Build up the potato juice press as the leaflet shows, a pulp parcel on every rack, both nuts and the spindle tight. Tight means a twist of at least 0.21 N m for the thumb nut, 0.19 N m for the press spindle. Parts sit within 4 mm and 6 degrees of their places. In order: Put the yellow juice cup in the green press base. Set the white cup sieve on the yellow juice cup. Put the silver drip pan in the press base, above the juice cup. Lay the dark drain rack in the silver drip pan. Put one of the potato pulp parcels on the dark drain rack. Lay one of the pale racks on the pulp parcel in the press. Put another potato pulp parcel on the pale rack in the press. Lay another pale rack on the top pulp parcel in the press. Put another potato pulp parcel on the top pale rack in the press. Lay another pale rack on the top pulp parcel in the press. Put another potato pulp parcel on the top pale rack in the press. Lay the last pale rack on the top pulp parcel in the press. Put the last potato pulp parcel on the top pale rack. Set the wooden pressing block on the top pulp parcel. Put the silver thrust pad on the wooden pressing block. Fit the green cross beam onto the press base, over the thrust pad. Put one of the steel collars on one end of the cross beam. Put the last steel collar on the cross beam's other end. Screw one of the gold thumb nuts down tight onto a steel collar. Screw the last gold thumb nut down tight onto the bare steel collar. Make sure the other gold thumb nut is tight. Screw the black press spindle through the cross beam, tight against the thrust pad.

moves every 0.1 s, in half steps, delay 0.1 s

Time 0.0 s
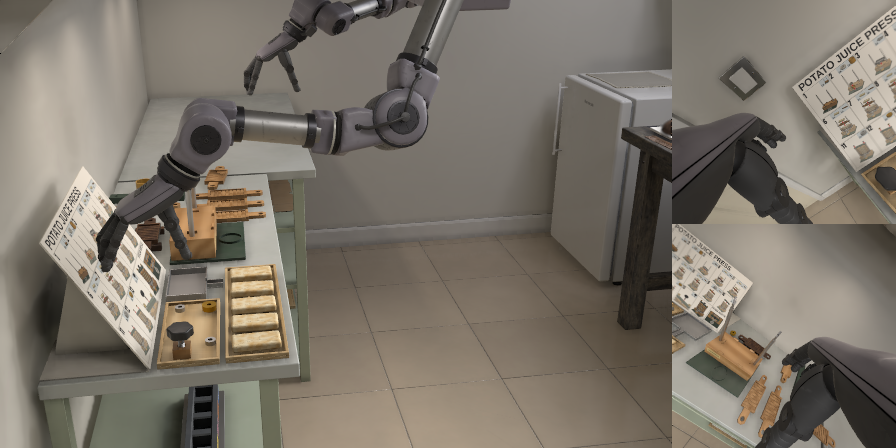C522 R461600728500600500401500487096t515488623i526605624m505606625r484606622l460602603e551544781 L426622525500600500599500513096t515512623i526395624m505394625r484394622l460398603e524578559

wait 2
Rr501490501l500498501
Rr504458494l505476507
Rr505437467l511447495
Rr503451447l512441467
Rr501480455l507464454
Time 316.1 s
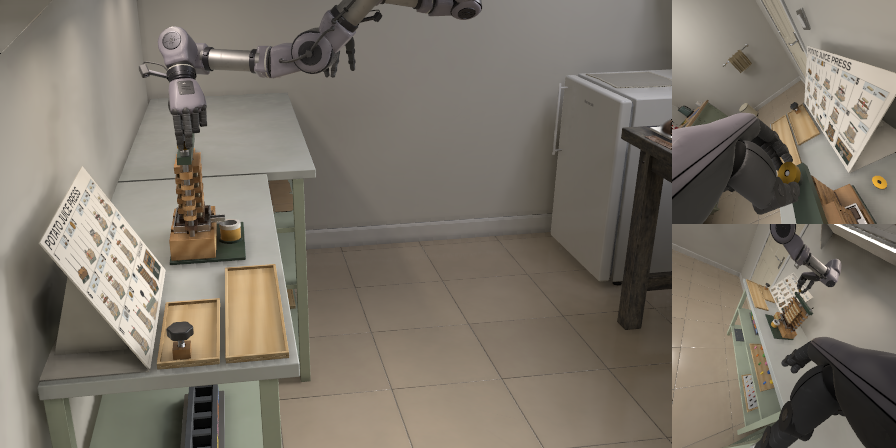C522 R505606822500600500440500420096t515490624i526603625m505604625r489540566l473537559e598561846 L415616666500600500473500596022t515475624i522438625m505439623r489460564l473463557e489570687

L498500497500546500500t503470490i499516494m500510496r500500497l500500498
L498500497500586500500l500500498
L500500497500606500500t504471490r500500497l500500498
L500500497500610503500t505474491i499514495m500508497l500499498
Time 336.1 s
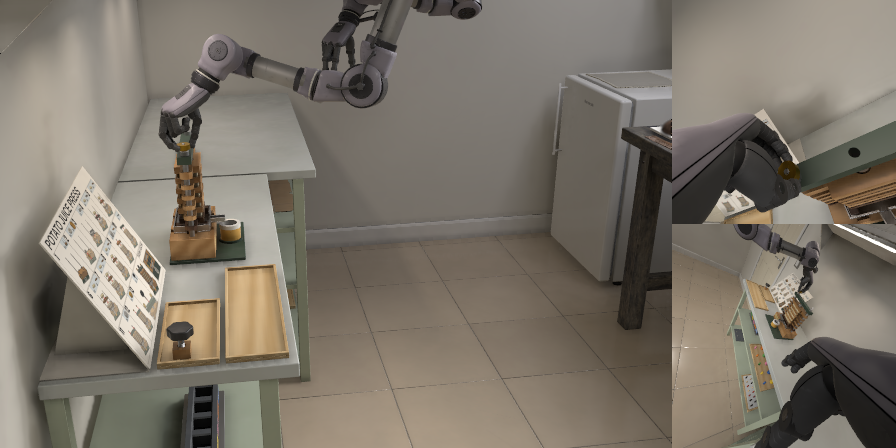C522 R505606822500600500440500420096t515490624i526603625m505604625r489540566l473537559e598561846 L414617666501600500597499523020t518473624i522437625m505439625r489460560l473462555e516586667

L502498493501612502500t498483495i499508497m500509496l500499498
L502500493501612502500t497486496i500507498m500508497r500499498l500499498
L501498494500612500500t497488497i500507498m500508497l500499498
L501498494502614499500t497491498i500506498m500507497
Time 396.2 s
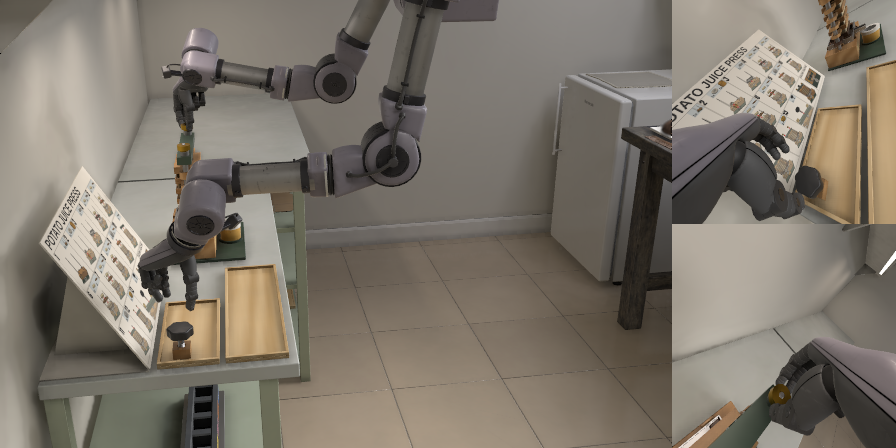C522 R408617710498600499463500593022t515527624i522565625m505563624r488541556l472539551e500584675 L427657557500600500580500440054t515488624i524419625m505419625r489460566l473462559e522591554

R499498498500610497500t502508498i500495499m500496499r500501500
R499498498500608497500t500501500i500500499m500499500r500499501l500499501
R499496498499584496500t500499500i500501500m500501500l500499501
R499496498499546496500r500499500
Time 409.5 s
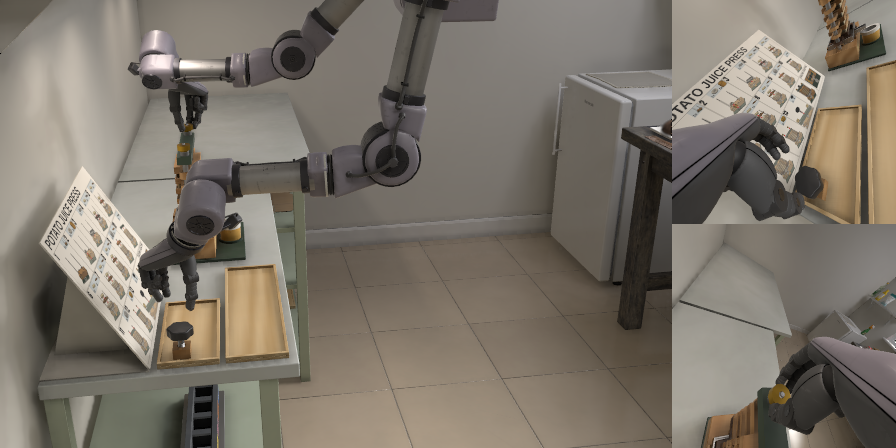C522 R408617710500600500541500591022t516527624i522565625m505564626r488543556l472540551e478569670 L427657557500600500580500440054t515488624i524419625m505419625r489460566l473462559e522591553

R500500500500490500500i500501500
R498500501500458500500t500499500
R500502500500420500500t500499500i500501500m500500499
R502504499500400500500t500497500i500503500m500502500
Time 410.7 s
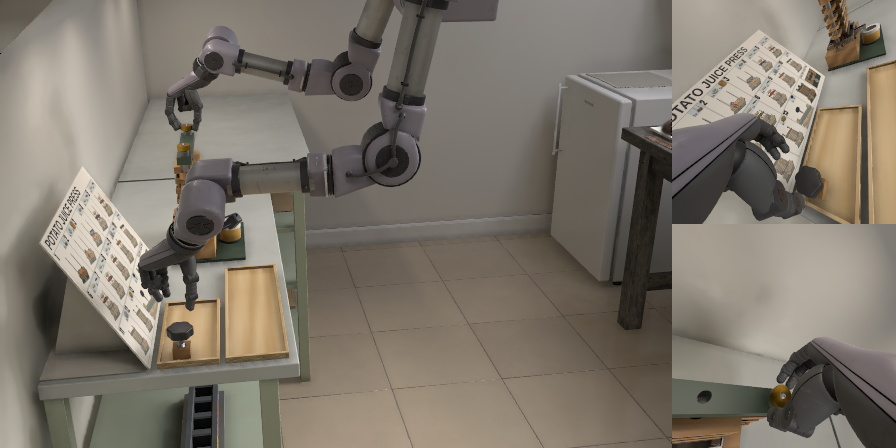C522 R408617710501600501403500525034t515523624i523570625m505571625r489540565l473538559e509585688 L427657556500600500580500440054t515488624i524419625m505419625r489460566l473462559e522591553

R500500500497396500500
R501500502497396500500
R501498502497396500500t500502500i500498500m500499500
R501498502496396498500t500505500i500495500m500495500
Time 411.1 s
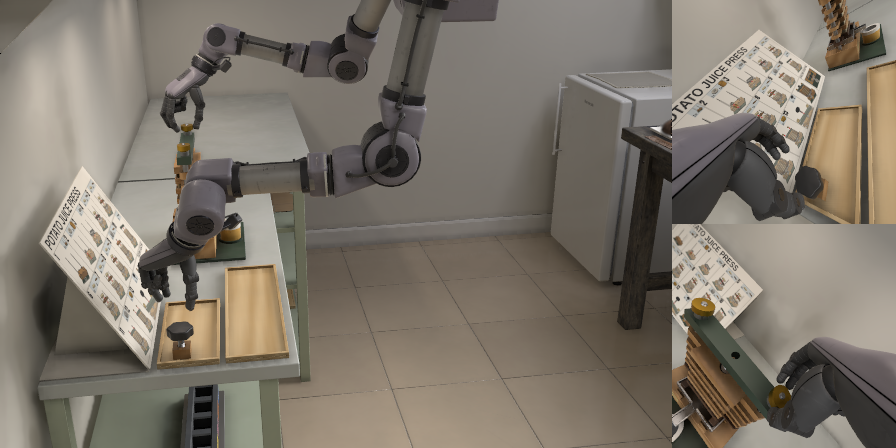C522 R408618710500600502412501452033t515523624i523570625m505571625r489540566l473537560e508578705 L427657557500600500580500440054t515488624i524419625m505419625r489460566l473462559e522591553

R500498500496402498500t500505500
R499496498497438500500t500505500i500495500m500495500
R500498497497474500500t500501500i500498500m500498500
Rt500513496i500495498m500496498r500500499l500500499
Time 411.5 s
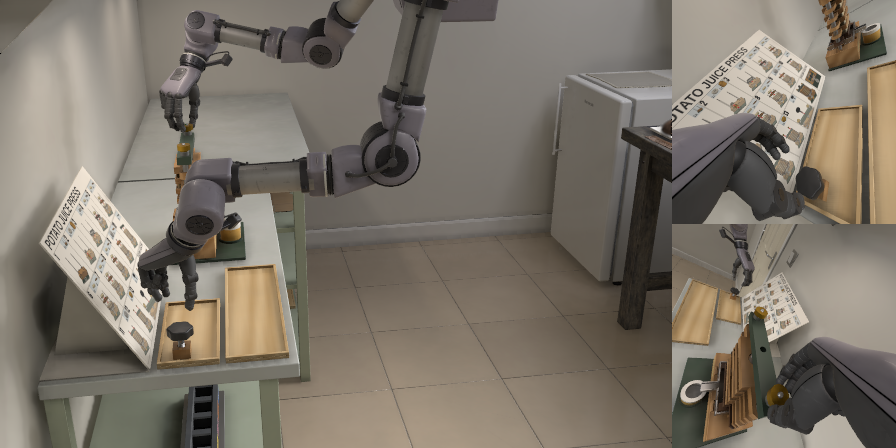C522 R408617710499600501451500413026t516525625i522566626m505565625r489540566l473537560e494569708 L427657557500600500580500440054t515488624i524419625m505419625r489460566l473462559e522591554

Rt502524492i499490496m500492496r500500497l500500497
Rt503529489i499487495m500489495
Rt503529489i499486496r500500497l500500497
R498498497499504498500t503530489i499485496m500488496r500500497l500500498
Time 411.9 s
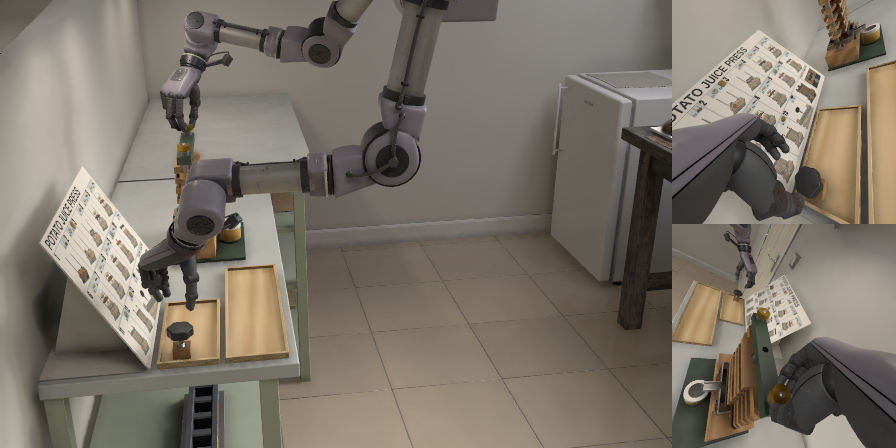C522 R408617710499600500452500412021t515528624i522565625m505564624r489540563l473537557e494569707 L427657557500600500580500440054t515488624i524419625m505419625r489460566l473462559e522591554

R496498498499526498500l500500498
R496500498500548500500t504528489i499486495m500489495r500500497l500500498
R499500498500558500500t504526491i499488496m500492496l500501498
R497500500500562500500t504523492i499490496m500493497r500501497l500501498
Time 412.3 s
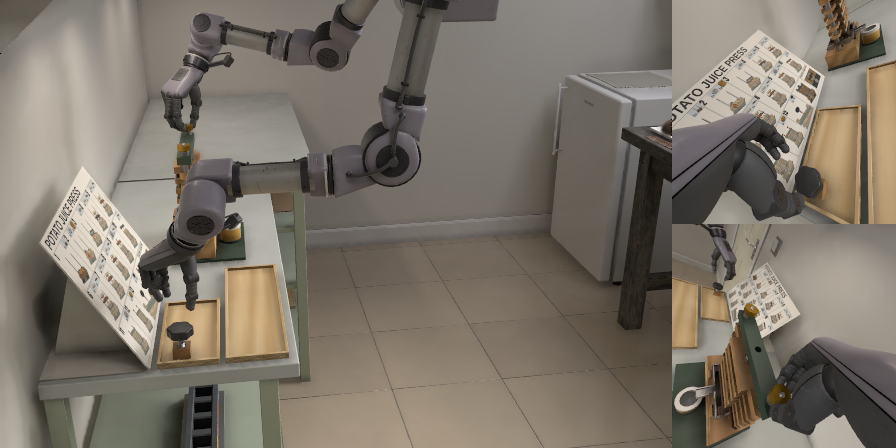C522 R408617710500600500434500425021t514528624i522564625m505563624r489540560l473537554e498571708 L428657557500600500580500440054t515488624i524419625m505419625r489460566l473462559e522591553

R497500500498562501500t504521493i499490497m500494498l500501498
R497500500500562503500r500501498
R497498500501562502500r500501498l500501499
R497498500500562500500t505521494r500501499
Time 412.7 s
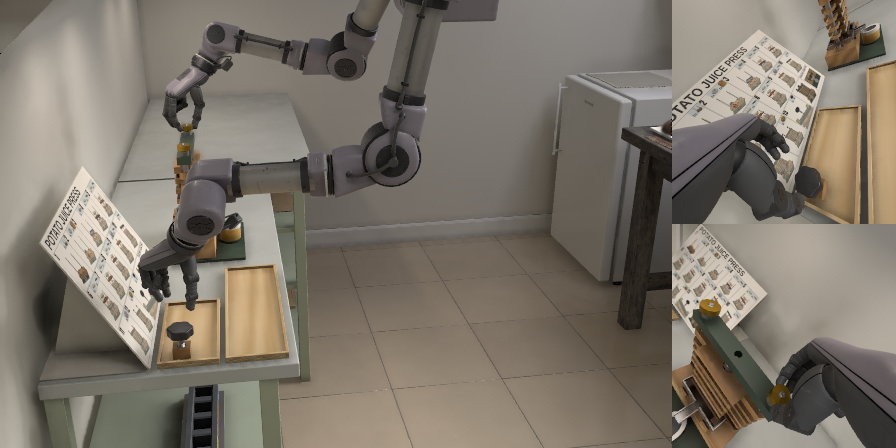C522 R408617710500600500408500461021t513528624i522565625m505563624r488541557l473539552e507577706 L428657557500600500580500440054t515488624i524419625m505419625r489460566l473462559e522591553

R497500500500562500500
R497500500500562500500
R498498497500562500500t507520494i499491497m500496498r500501500l500501499
R499498498500562500500t508519494
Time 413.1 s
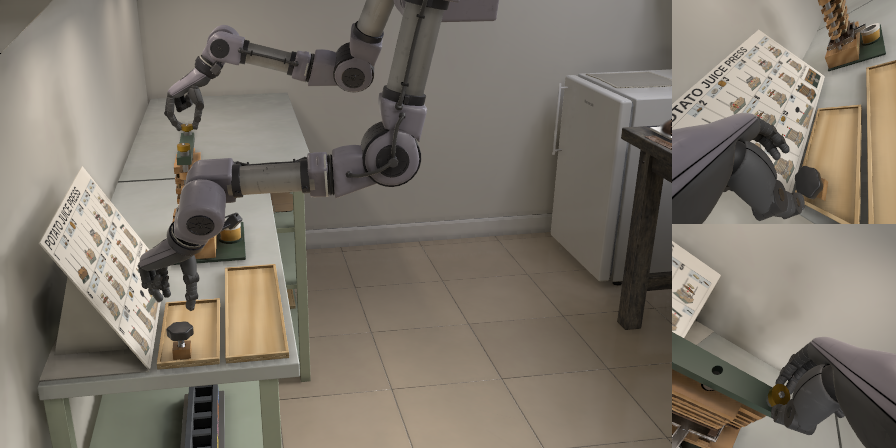C522 R408617710500600499400500503020t512528624i522564625m505562624r488542556l472539551e511582699 L428657557500600500580500440054t515488624i524419625m505419625r489460566l473462559e522591554

R499500498500564500500i499492498
R497498500502560499500t509519494
R498498497502548499500t510520494i499491497m500495498
R498498497503532500500
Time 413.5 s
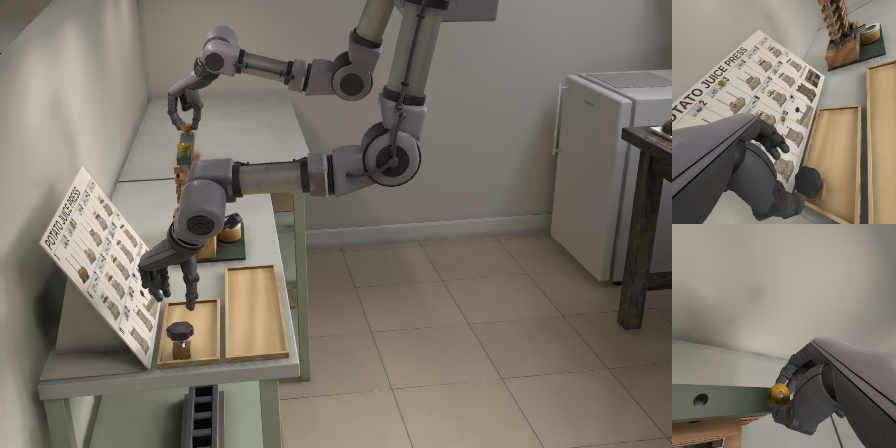C522 R408617710500600499410500543020t511529624i522564625m505563624r488543556l472540550e510585689 L428657557500600500580500440054t515488624i524419625m505419625r489460566l473462559e522591554

R496498498500524500500
R496498498500522500500t512519494
R496498498500522500500
R496498495500522500500t513521493i499490497
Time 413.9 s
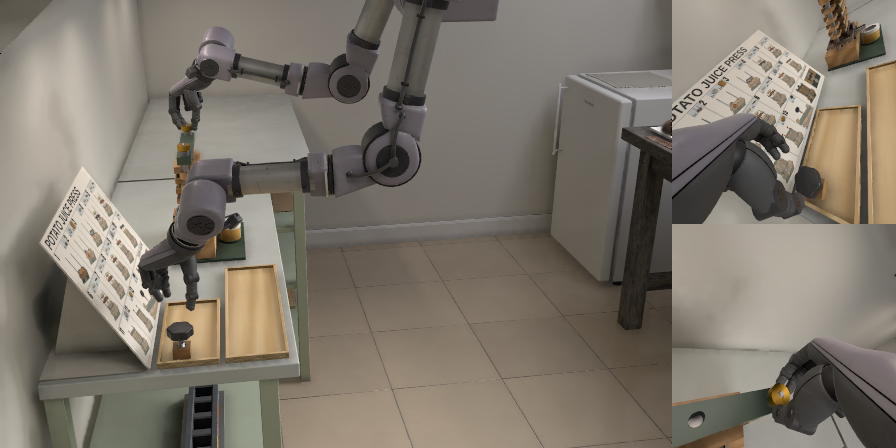C522 R409617710500600500418500557020t511529624i522564625m505563624r488543556l472540550e508585684 L428657557500600500580500440054t515488624i524419625m505419625r489460566l473462559e522591554

R495498496500524500500
R496498498500524500500
R496498498500522500500
R496498498500522500500t514521493m500494498
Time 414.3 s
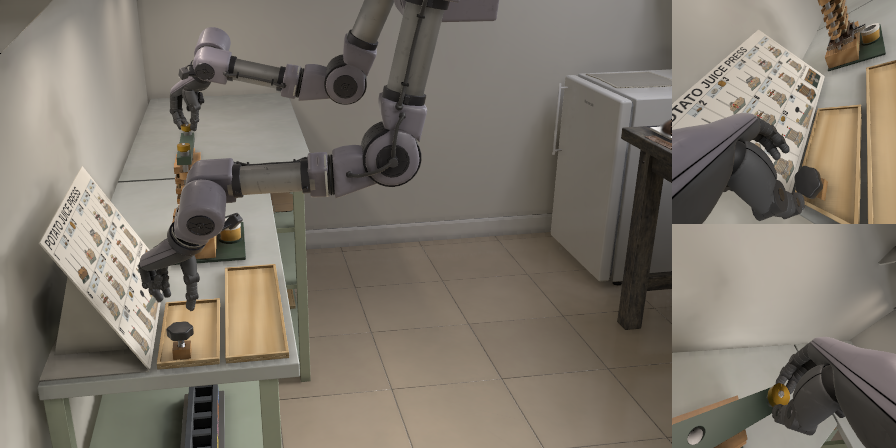C522 R409617710500600500427500569020t511529624i522564625m505563624r488543556l472540550e506585681 L428657557500600500580500440054t515488624i524419625m505419625r489460566l473462559e522591554

R496498498500522500500
R496498498500524500500
R496498498500524500500
R496498498498524501500
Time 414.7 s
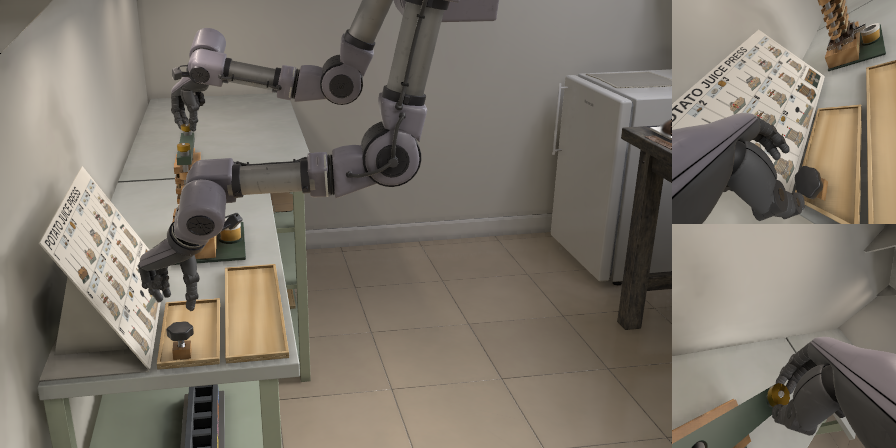C522 R409617710500600500438500578021t511528624i522565625m505563624r488543556l472540550e503585678 L428657557500600500580500440054t515488624i524419625m505419625r489460566l473462559e522591554

R496498498498524501500
R496498498500524500500
R495498496500524500500
R491498494500526500500i499488496m499500500
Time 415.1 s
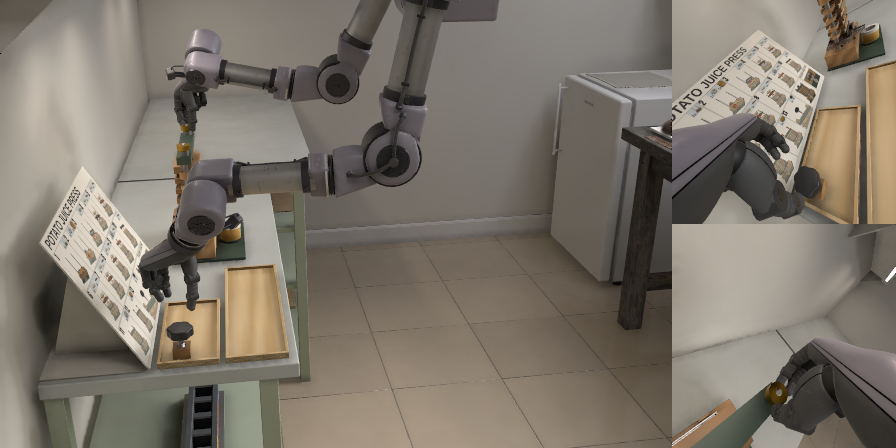C522 R409618711500600500450500587018t513529624i522565625m505559623r488543556l472540550e501584676 L428657557500600500580500440054t515488624i524419625m505419625r489460566l473462559e522591554

R491498494498538501500t512519494
R492498496498554501500
R492498496500560500500t512516495m500499499
R490498497500562500500
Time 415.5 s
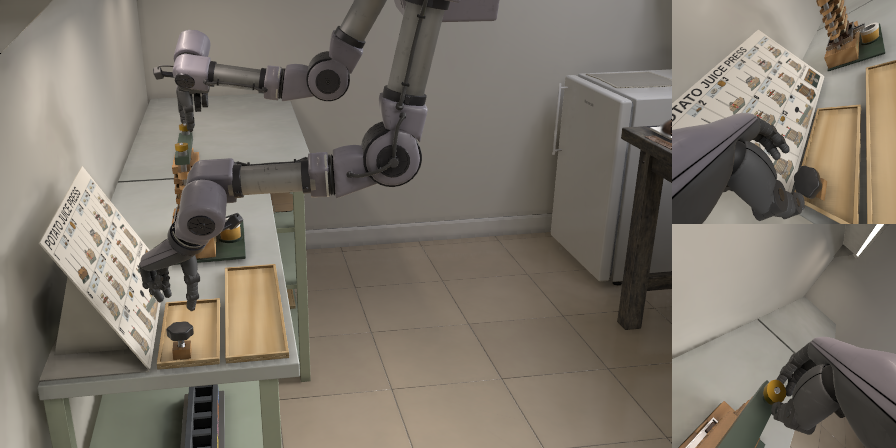C522 R409618710500600500477500597017t513531623i522566625m505559623r488543556l472540550e496582673 L428657557500600500580500440054t515488624i524419625m505419625r489460566l473462559e522591554

R492498499500564500500
R490496500500564500500t510519494m500497499
R492496499500564500500t511522493i498487496m500495499
R492496499501560502500t513523492i498486496m500495498
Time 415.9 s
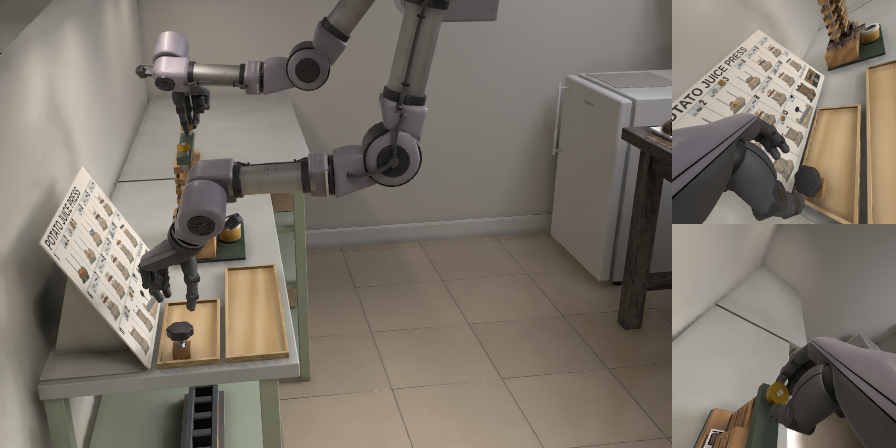C522 R409618710500600499521500598019t514529624i522566625m505560622r488543556l472540550e485575670 L428657556500600500580500440054t515488624i524419625m505419625r489460566l473462559e522591553

R492496503501540502500t513521493m500498499
Rt512519494
R493496508
Rt512518494i498487496m500500501
